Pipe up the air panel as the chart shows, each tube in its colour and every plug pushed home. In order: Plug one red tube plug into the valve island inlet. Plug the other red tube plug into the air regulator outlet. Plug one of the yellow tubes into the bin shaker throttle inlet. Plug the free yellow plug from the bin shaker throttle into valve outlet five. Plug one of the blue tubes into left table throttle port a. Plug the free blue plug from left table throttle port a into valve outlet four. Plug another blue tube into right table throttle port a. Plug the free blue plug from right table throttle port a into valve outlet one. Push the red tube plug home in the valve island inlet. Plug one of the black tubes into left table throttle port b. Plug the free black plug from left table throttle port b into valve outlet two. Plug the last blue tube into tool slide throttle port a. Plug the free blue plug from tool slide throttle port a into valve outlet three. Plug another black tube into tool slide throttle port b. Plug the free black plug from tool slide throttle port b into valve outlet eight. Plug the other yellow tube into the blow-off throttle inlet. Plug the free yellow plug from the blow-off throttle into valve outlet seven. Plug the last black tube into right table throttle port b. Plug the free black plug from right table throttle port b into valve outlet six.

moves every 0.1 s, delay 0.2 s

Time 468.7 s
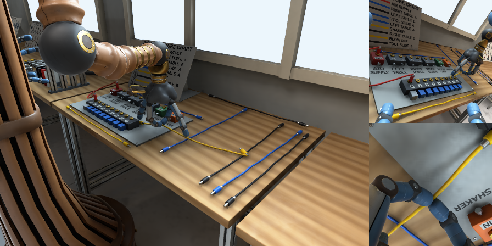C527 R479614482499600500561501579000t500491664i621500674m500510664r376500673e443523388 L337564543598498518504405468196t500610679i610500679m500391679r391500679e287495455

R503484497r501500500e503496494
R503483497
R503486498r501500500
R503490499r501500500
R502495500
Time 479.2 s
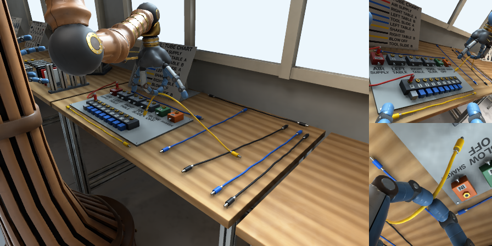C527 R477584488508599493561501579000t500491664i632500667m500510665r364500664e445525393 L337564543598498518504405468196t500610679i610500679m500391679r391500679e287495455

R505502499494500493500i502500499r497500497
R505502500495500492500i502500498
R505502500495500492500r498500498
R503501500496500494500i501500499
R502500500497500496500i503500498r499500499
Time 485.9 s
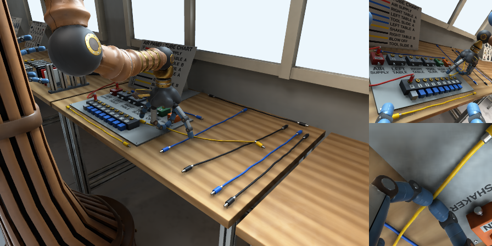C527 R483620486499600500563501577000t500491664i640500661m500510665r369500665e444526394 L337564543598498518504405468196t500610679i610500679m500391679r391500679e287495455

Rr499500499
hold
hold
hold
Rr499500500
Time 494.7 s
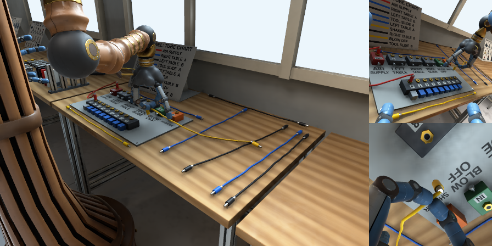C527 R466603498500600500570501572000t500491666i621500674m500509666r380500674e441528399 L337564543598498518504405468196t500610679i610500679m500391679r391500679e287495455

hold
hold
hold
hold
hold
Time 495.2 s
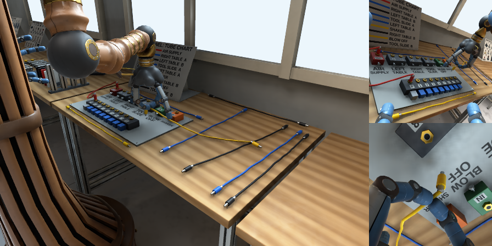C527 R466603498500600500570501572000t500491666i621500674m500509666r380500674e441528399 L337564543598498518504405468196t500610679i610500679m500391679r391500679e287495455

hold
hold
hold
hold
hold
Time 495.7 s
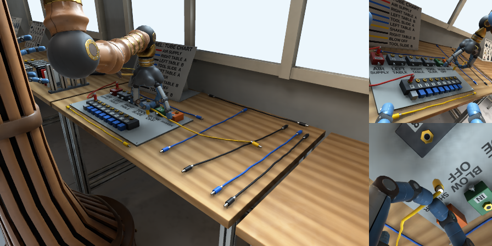C527 R466603498500600500570501572000t500491666i621500674m500509666r380500674e441528399 L337564543598498518504405468196t500610679i610500679m500391679r391500679e287495455

hold
hold
hold
hold
hold
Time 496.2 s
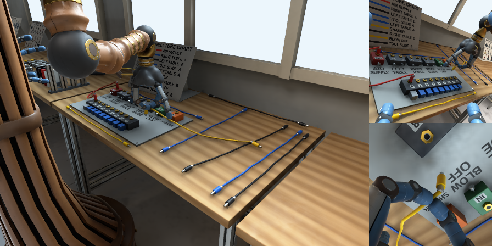C527 R466603498500600500570501572000t500491666i621500674m500509666r380500674e441528399 L337564543598498518504405468196t500610679i610500679m500391679r391500679e287495455

hold
hold
hold
hold
hold
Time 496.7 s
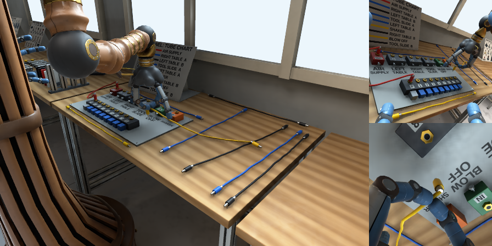C527 R466603498500600500570501572000t500491666i621500674m500509666r380500674e441528399 L337564543598498518504405468196t500610679i610500679m500391679r391500679e287495455

hold
hold
hold
hold
hold
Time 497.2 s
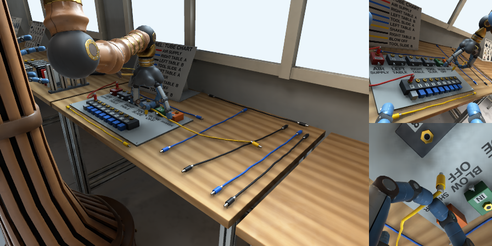C527 R466603498500600500570501572000t500491666i621500674m500509666r380500674e441528399 L337564543598498518504405468196t500610679i610500679m500391679r391500679e287495455

hold
hold
hold
hold
hold
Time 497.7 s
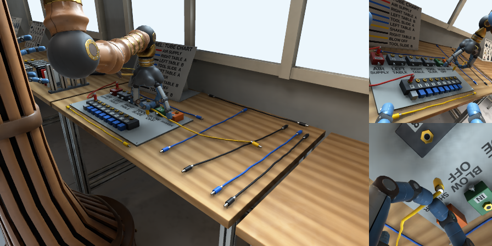C527 R466603498500600500570501572000t500491666i621500674m500509666r380500674e441528399 L337564543598498518504405468196t500610679i610500679m500391679r391500679e287495455

hold
hold
hold
hold
hold
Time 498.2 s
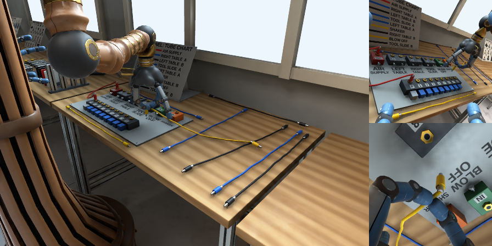C527 R466603498500600500570501572000t500491666i621500674m500509666r380500674e441528399 L337564543598498518504405468196t500610679i610500679m500391679r391500679e287495455

hold
hold
hold
hold
hold
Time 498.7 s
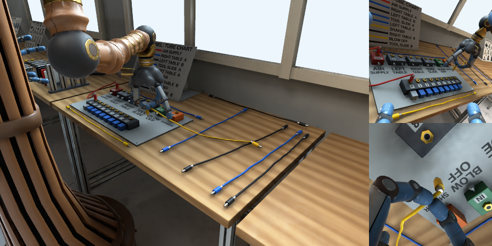C527 R466603498500600500570501572000t500491666i621500674m500509666r380500674e441528399 L337564543598498518504405468196t500610679i610500679m500391679r391500679e287495455

hold
hold
hold
hold
hold
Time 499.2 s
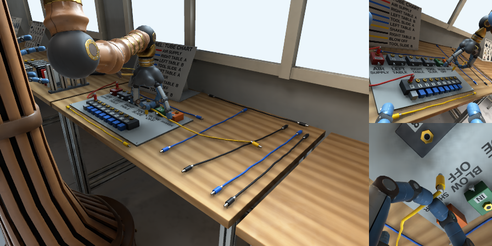C527 R466603498500600500570501572000t500491666i621500674m500509666r380500674e441528399 L337564543598498518504405468196t500610679i610500679m500391679r391500679e287495455

hold
hold
hold
hold
hold
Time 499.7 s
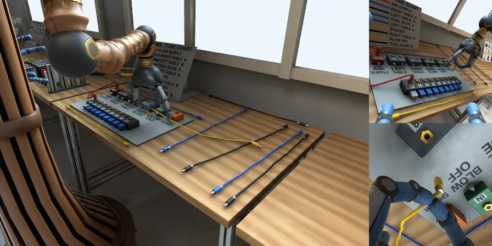C527 R466603498500600500570501572000t500491666i621500674m500509666r380500674e441528399 L337564543598498518504405468196t500610679i610500679m500391679r391500679e287495455

hold
hold
hold
hold
hold
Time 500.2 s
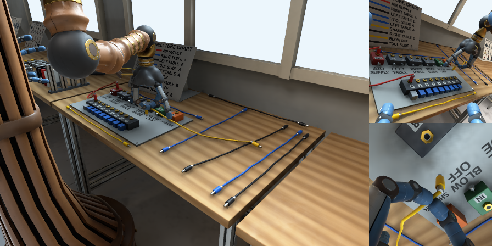C527 R466603498500600500570501572000t500491666i621500674m500509666r380500674e441528399 L337564543598498518504405468196t500610679i610500679m500391679r391500679e287495455

hold
hold
hold
hold
hold
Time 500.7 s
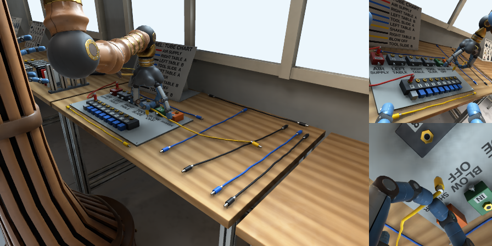C527 R466603498500600500570501572000t500491666i621500674m500509666r380500674e441528399 L337564543598498518504405468196t500610679i610500679m500391679r391500679e287495455

hold
hold
hold
hold
hold
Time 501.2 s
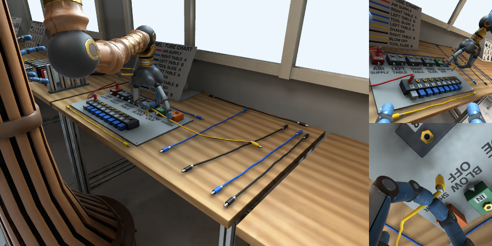C527 R466603498500600500570501572000t500491666i621500674m500509666r380500674e441528399 L337564543598498518504405468196t500610679i610500679m500391679r391500679e287495455

hold
hold
hold
hold
hold
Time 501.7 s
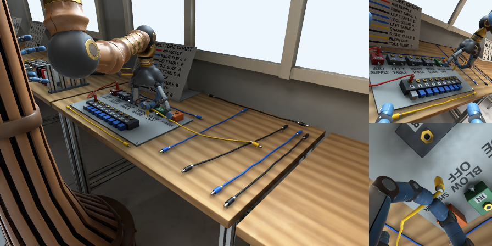C527 R466603498500600500570501572000t500491666i621500674m500509666r380500674e441528399 L337564543598498518504405468196t500610679i610500679m500391679r391500679e287495455

hold
hold
hold
hold
hold
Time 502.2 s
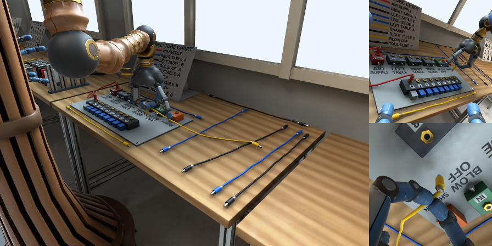C527 R466603498500600500570501572000t500491666i621500674m500509666r380500674e441528399 L337564543598498518504405468196t500610679i610500679m500391679r391500679e287495455

R502497501500504500500
R505494502500508500500
R508490504500510500500
R510488505500513500500
R511489505500514500500
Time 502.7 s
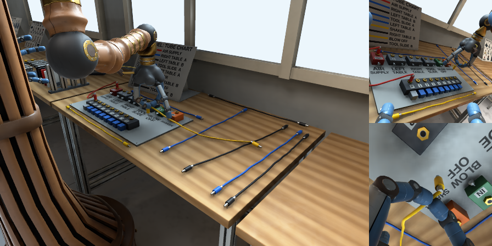C527 R468601499499600500575501566000t500491666i621500674m500509666r380500674e439529399 L337564543598498518504405468196t500610679i610500679m500391679r391500679e287495455

R510491505500514500500
R510492505499514500500
R510493505500514500500
R510495504500514500500e497503509
R511498505500514499500
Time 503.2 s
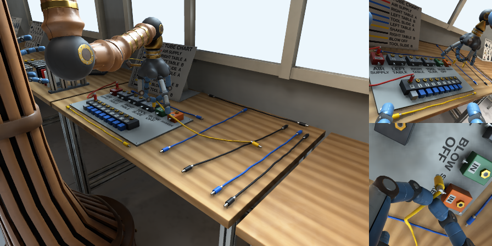C527 R473596502499600500590501544000t500491666i621500674m500509666r380500674e435532405 L337564543598498518504405468196t500610679i610500679m500391679r391500679e287495455

R512500505499514499500
R513500505500514500500
R513500505500514500500
R514500505500514499500
R514500504500514499500
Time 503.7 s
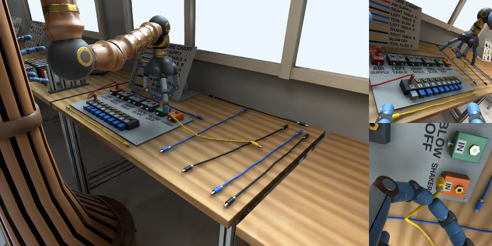C527 R480595504499600500598501518000t500491666i621500674m500509666r380500674e433534412 L337564543598498518504405468196t500610679i610500679m500391679r391500679e287495455

R514501504500514500500
R513501504500514500500
R512500505500514499500
R511500504500514499500
R509500503500513500500
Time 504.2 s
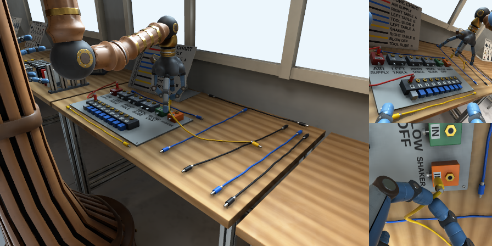C527 R487595507499600500600501491000t500491666i621500674m500509666r380500674e431536420 L337564543598498518504405468196t500610679i610500679m500391679r391500679e287495455

R507500502500514500500
R505500502500514499500
R503501501500511499500
R501502500500507500500
R500505500500505500500
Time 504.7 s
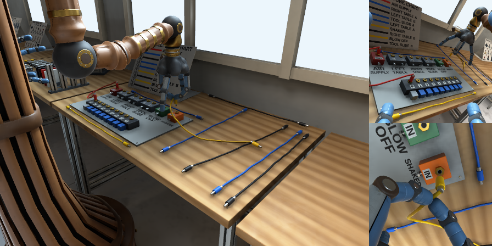C527 R491596508500600500594500466000t500491666i621500674m500509666r380500674e429536426 L337564543598498518504405468196t500610679i610500679m500391679r391500679e287495455

R500507501500503500500
R500507500500502500500
R500505500
R500503499
hold
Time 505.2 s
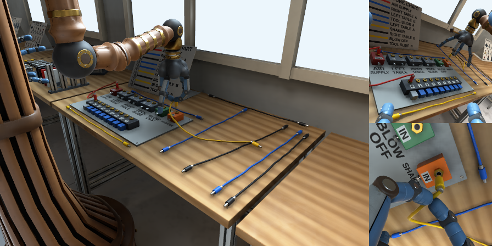C527 R491599508500600500591500459000t500491666i621500674m500509666r380500674e429536426 L337564543598498518504405468196t500610679i610500679m500391679r391500679e287495455

hold
hold
hold
R500500501t500510492i502500499m500486490r498500499
R500501501t500513489i501500500m500481485r498500500
